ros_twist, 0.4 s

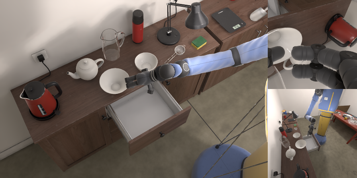R 825 -96 1052, 76 6 -64, 51 57 65, 19, tips 0 -61 174, 15 -19 145, -15 -19 145. Camera 605 650 2310, 12 -50 -86, -97 -23 0

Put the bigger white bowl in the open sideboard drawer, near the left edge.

twist: {linear: {x: -0.005, y: -0.147, z: -0.138}, angular: {x: 0.61, y: 0.29, z: -0.77}}
gripper: {position: 0.019}
thumb: {thumb_x: 0.000, thumb_y: 0.000, thumb_z: 0.000}
index: {index_x: 0.000, index_y: 0.000, index_z: 0.000}
middle: {middle_x: 0.000, middle_y: 0.000, middle_z: 0.000}
